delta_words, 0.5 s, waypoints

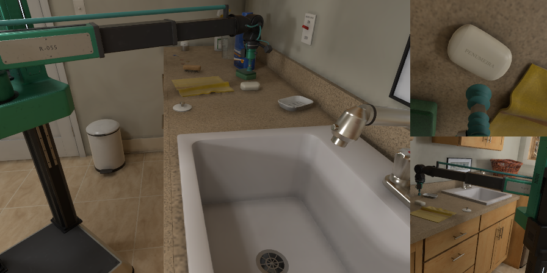R 195 328 1196, 0 100 0, -61 0 -79, 40. Camera 1328, 0 48 88, 100 0 0

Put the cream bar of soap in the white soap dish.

R right 7 down 50 near 13 close 40
